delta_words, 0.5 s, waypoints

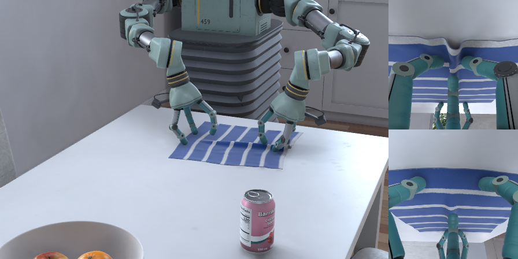R 5 637 1702, 32 94 -11, 72 -17 67, 78, tips 0 -51 143, 42 24 143, -37 21 146. L 209 639 1633, -32 94 11, 17 17 -97, 30, tips 0 22 145, 20 -12 145, -20 -12 146. Camera 657, 0 34 94, 100 1 0

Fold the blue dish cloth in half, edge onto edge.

R right 2 down 5 near 1 tipaway 0 close 65t500528497i466481493m530483489 L left 4 down 2 tipaway 0 open 37t500525502i517492501m489494501
